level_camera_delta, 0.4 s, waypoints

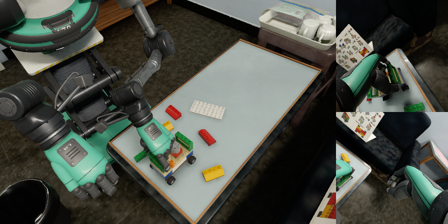R -169 439 199, 0 100 0, 77 0 -64, 9, tips 15 35 124, 23 59 126, 6 59 125, -10 40 66, -21 39 60. L -80 598 328, -2 100 -2, -70 0 72, 38, tips 15 -11 124, 15 -83 125, 6 -45 62, -10 -42 56, -22 -41 51. Camera 699, -6 76 65, 100 8 0

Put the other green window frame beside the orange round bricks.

R500500500501498500501t500500500i500500500m500500500r500500499l499500500 L499508498500500500485t501478497i502522497m500500500r501501500l501501501
